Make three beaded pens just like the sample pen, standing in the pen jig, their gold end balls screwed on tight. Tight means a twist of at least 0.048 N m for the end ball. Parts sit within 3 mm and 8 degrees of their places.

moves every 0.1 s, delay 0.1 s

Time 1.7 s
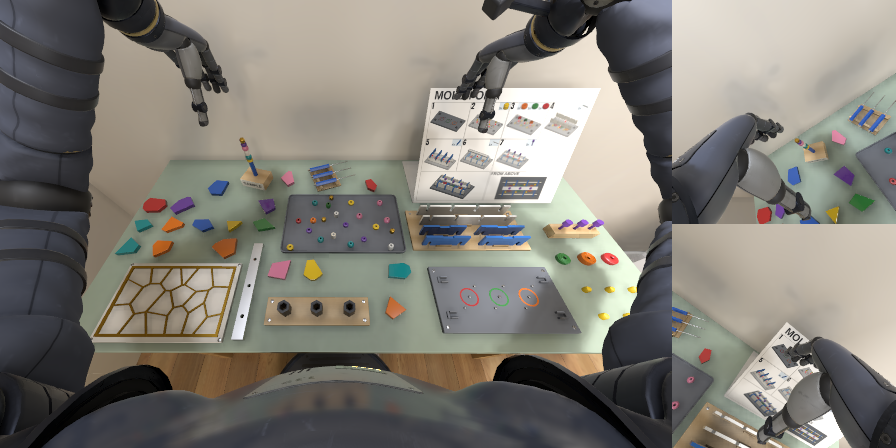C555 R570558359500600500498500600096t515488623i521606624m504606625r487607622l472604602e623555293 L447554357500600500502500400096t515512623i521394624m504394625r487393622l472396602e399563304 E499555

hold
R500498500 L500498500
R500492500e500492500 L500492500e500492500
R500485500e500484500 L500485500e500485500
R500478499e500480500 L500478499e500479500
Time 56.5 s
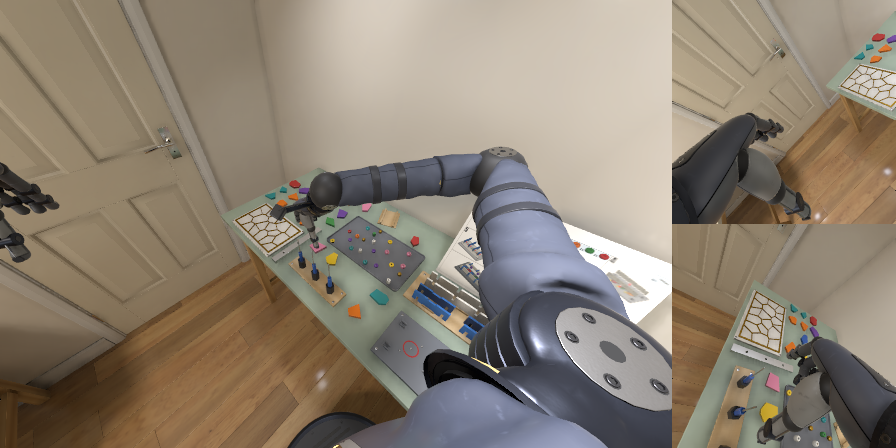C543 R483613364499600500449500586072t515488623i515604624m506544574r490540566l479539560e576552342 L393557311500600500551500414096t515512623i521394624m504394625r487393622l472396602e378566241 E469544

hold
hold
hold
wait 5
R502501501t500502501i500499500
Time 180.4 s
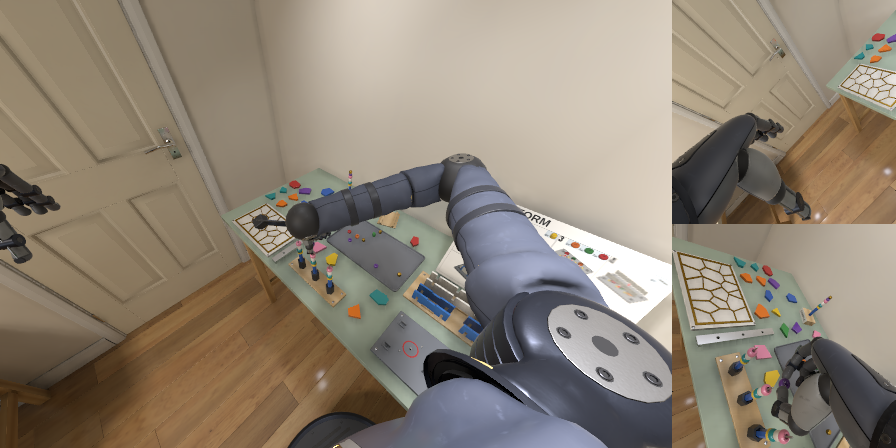C543 R487624359500600500508500600004t518533606i519559608m507545564r490543557l478542552e563560345 L393558311500600500551500414096t515512623i521394624m504394625r487393622l472396602e378566241 E469544

R500500499
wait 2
R500500500
hold
R500504501
R500510501
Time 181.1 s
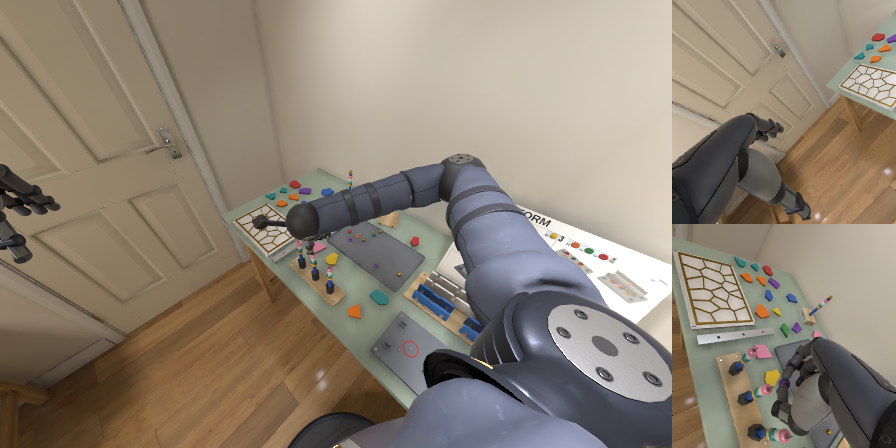C543 R487624359500600500508500600004t518533606i519559608m507545564r490543557l478542552e563560345 L393558311500600500551500414096t515512623i521394624m504394625r487393622l472396602e378566241 E469544

R499513501
R499512501
R500510500
R500508500
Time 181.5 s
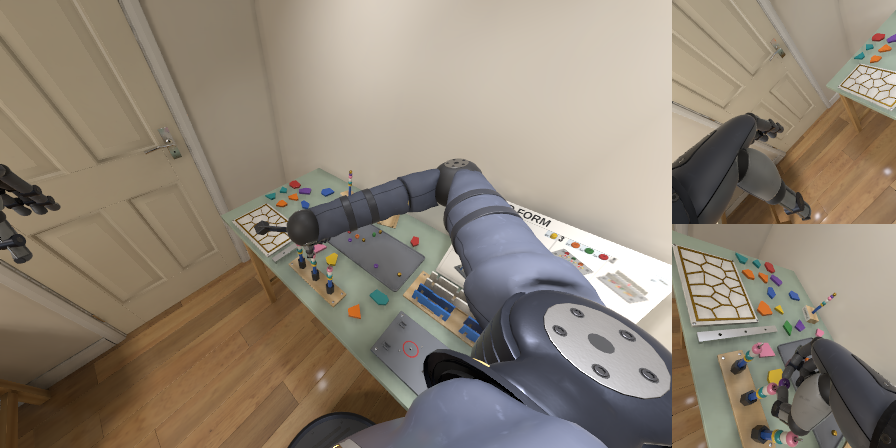C543 R487630359500600500509500600004t518533606i519559608m507545564r490543557l478542552e563563345 L393558311500600500551500414096t515512623i521394624m504394625r487393622l472396602e378566241 E469544

R500509500
R501511499
R501509499
R500504500
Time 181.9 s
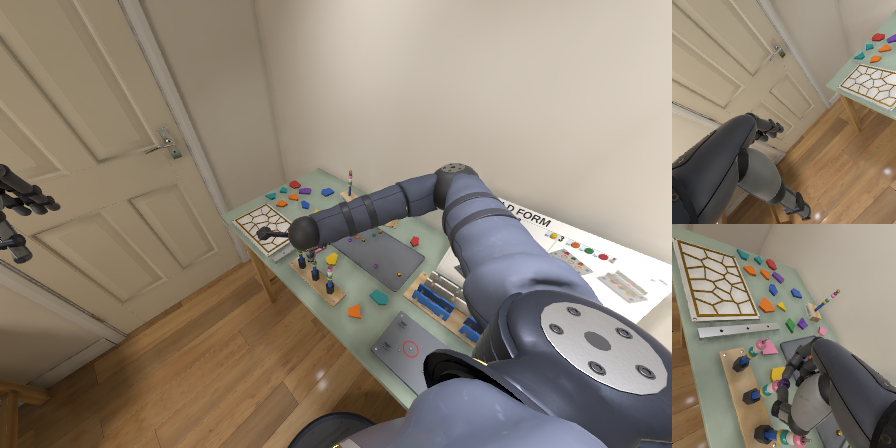C543 R487634359500600500508500600004t518533606i519559608m507545564r490543557l478542552e562565345 L393558311500600500551500414096t515512623i521394624m504394625r487393622l472396602e378566241 E469544

hold
hold
Ri500497499
R501501500t500501500i500499500
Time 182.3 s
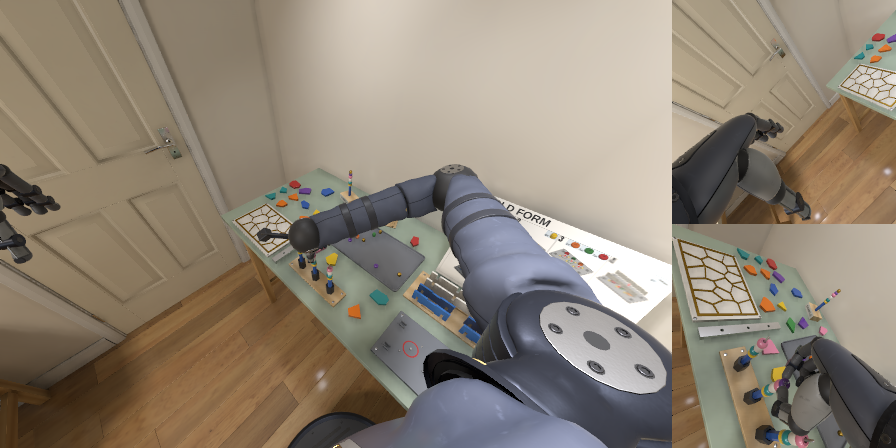C543 R487634359500600500508500600004t518533606i518559608m507545564r490543557l478542552e562565345 L393558311500600500551500414096t515512623i521394624m504394625r487393622l472396602e378566241 E469544

Rt500499500i500501500
R500498500t500497500i500502499
R500490500t500496500i500503499
R501483502499499500500t500495500i500504500
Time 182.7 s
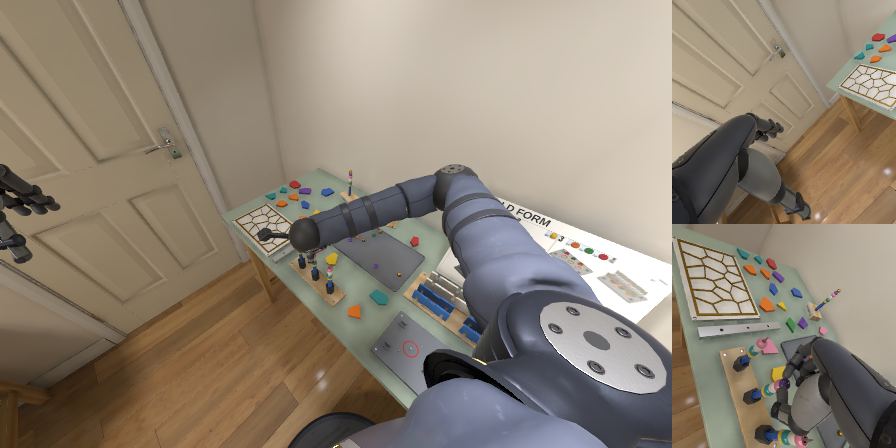C543 R487632359500600500509500600008t518530606i518561607m507545564r490543557l478542552e563564345 L393558311500600500551500414096t515512623i521394624m504394625r487393622l472396602e378566241 E469544

R506485509499496500500i499506500m500499504r500500503l500499502e512488499
R512493518498492500500m500499507r500500504l500498505e521488497
R519504528497489499500m500499507r500498506l500499503
R524513535496486499500m500500505r500499503l500500503
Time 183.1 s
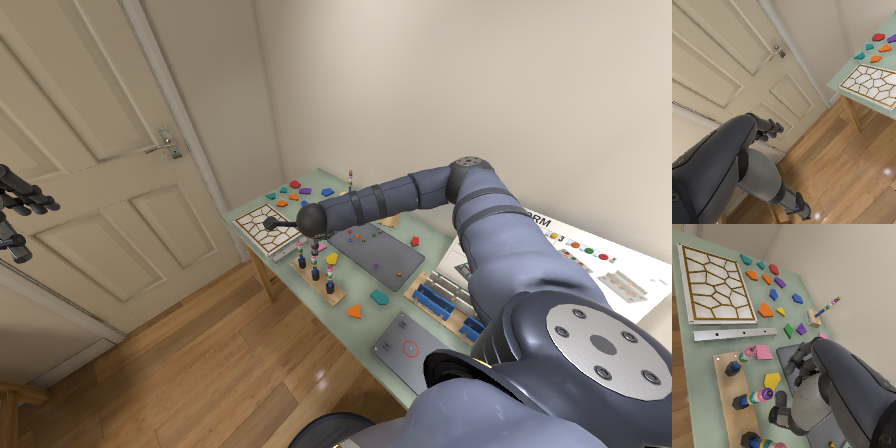C543 R492629366501600497498503600014t518527606i517567608m507543571r490542561l478540556e571560344 L393557311500600500551500414096t515512623i521394624m504394625r487393622l472396602e378566241 E469544

R527519538495485500500r500500502
R527522537496485500500m500500502r500500502
R526524536498484500500l501500501e520501492
R525526535500484501500
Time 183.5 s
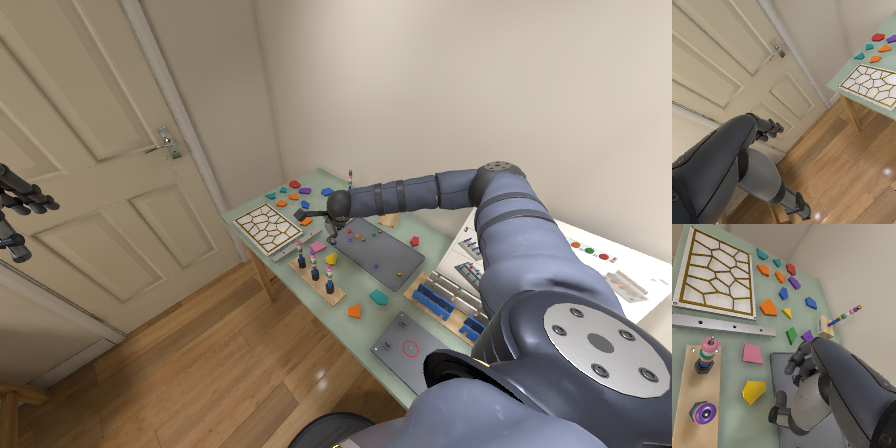C543 R504640384504600492472509596014t518527606i517567608m507543574r490541565l478540558e581562340 L393558311500600500551500414096t515512623i521394624m504394625r487393622l472396602e378567241 E469544

R524527534502485502500r500499501l500500501
R525529532503485502500l500499501
R524529531504485503500r500499501
R522530528504485503500
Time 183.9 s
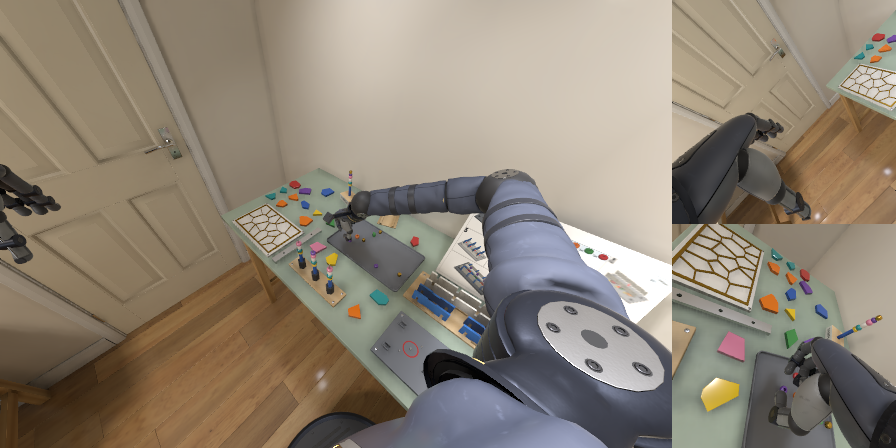C543 R513650396502600495454505589014t518527606i517567608m507543574r490540566l478539559e585565338 L393558311500600500551500414096t515512623i521394624m504394625r487393622l472396602e378567241 E469544

R517525521504488502500l501500501
R510519514503492502500
R505511506502496501500
hold
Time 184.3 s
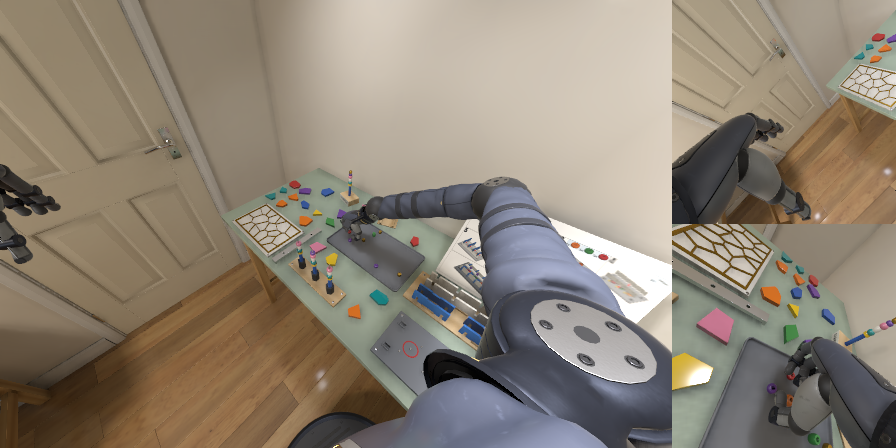C543 R519659402500600500443501582014t518527606i517567608m507543574r490540566l479539560e584568338 L393558311500600500551500414096t515512623i521394624m504394625r487393622l472396602e378567241 E469544

R500500500
hold
hold
hold
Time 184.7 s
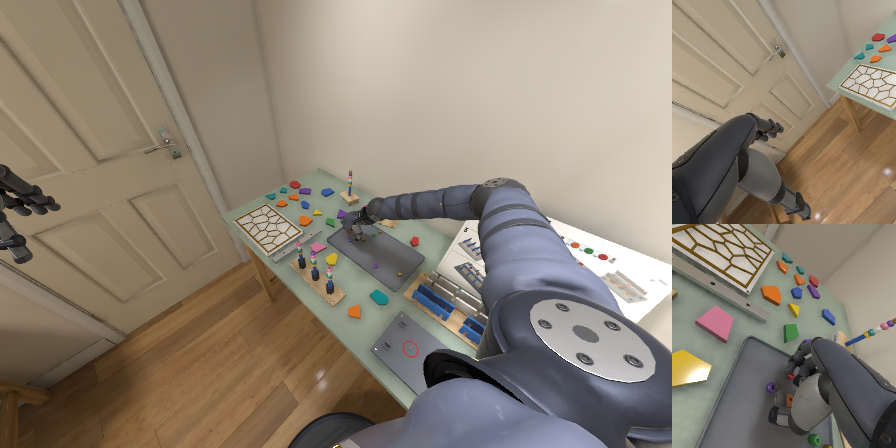C543 R519659403500600500443500582014t518527606i517567608m507543574r490540566l479539560e584568338 L393558311500600500551500414096t515512623i521394624m504394625r487393622l472396602e378566241 E469544

R499507499e494500503
R499514499e493504502
R499515499
R500514499
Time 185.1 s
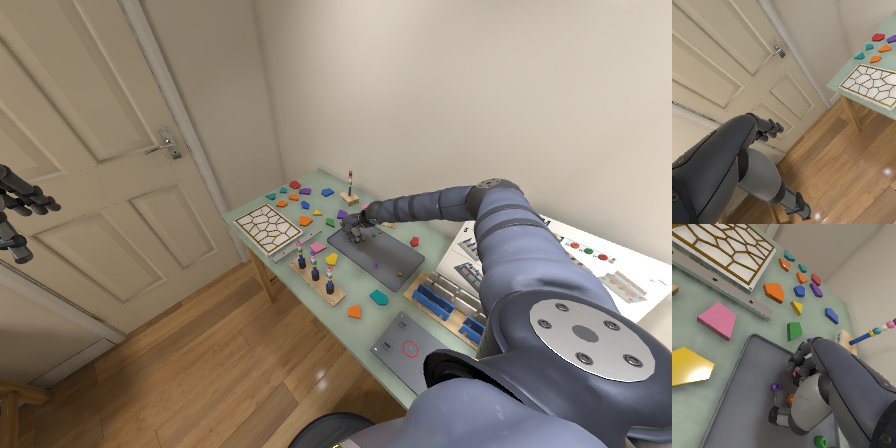C543 R518664402500600500443500582014t518527606i517567608m507543574r490540566l479539560e581570339 L394558311500600500551500414096t515512623i521394624m504394625r487393622l472396602e378567241 E469544

R500511500
R501509500
R500505500
hold
